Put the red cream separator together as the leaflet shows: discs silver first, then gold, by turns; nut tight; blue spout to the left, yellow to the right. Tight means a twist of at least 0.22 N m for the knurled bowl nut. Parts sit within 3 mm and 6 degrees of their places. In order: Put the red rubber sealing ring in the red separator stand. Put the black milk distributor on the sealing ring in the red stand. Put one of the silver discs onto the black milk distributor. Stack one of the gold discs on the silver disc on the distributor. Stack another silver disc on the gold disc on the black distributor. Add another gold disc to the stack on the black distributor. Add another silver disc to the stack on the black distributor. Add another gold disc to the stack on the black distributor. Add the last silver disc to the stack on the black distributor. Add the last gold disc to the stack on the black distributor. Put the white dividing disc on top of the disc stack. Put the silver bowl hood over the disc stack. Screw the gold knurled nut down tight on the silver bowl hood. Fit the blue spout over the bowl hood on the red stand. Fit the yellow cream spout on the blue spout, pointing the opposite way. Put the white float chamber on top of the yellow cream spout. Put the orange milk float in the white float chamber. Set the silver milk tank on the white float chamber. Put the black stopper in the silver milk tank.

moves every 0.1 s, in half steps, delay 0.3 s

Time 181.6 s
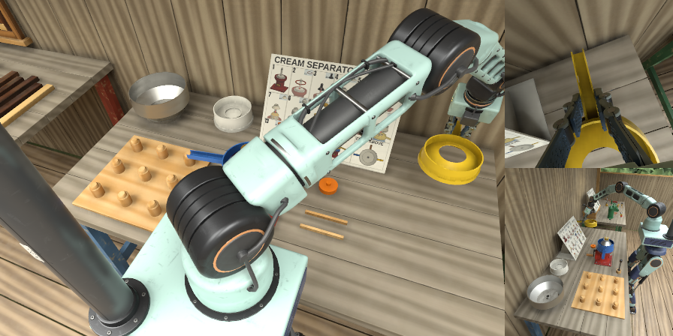C547 R630663432518592534589499454021e555560359

R406468475498532501500
R400480471499536503500
R400482471499536503500
R395484469496536501500
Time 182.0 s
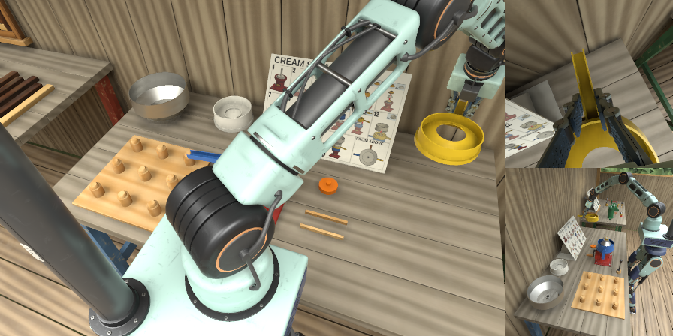C547 R621646430522592532583499444021e545540358

R393484469496534501500
R396484470498536501500
R397484468497536503500
R396482470497536503500
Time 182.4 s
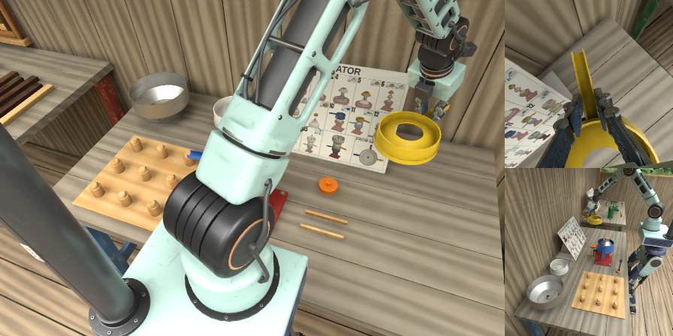C547 R598641423530592525564500423021e524524360

R396480472498536501500
R395484469497536499500
R392488467496536501500
R395488469496536501500
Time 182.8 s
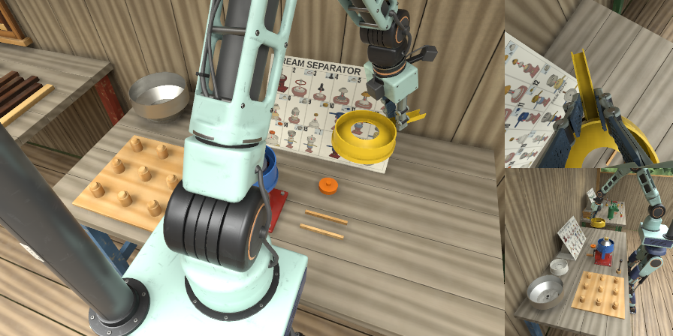C547 R575638416535592517541501409021e501515361

R398486470498536501500
R396486470498536501500
R396488470498536501500
R396494470498536501500
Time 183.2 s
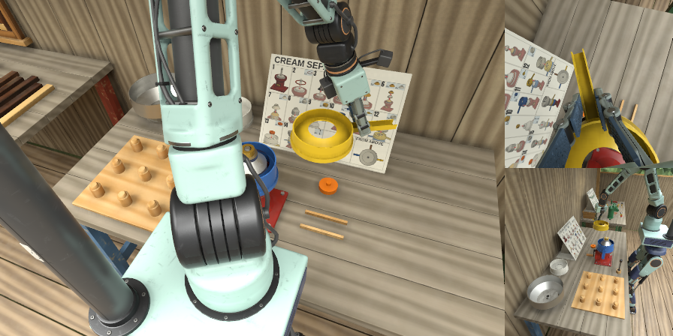C547 R552634409538592506515501401021e479511358

R395500469496536501500
R402504470496534501500
R415510476498530501500
R439526483498522501500
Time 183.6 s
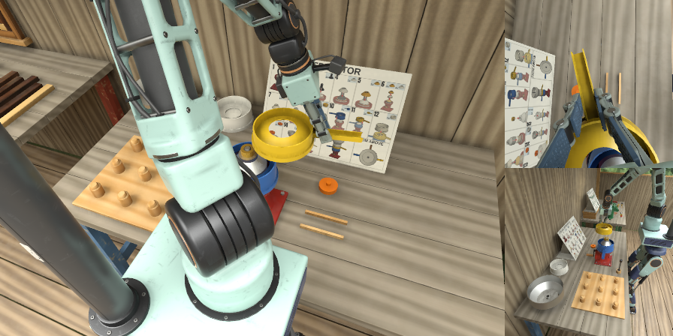C547 R529632402538593496488501401021e464509351

R460542490498514501500
R480546497
R493542499
R497524499
